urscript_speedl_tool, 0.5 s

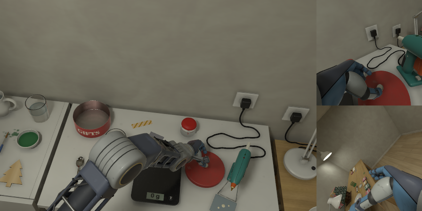R 118 729 14, 67 1 74, 70 32 -64, 81, tips 13 -10 103, 18 89 104, 3 90 105, -11 90 102. L 220 1050 626, 54 84 -9, -16 0 -99, 26, tips 12 -12 104, 13 -65 105, 5 -36 62, -9 -34 55. Camera 1125, 4 77 63, 100 -5 0

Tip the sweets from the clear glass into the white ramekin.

speedl(in_tool([0.000, 0.000, 0.000, 0.00, 0.00, 0.00]), a=5) # right
rq_move(0) # right
set_thumb([0.000, 0.000, 0.000]) # right
set_index([0.000, 0.000, 0.000]) # right
set_middle([0.000, 0.000, 0.000]) # right
set_ring([0.000, 0.000, 0.000]) # right
speedl(in_tool([-0.081, 0.014, -0.206, 0.10, 0.24, -0.10]), a=5) # left
rq_move(174) # left
set_thumb([0.000, 0.000, 0.000]) # left
set_index([0.000, 0.000, 0.000]) # left
set_middle([0.000, 0.000, 0.000]) # left
set_ring([0.000, 0.000, 0.000]) # left
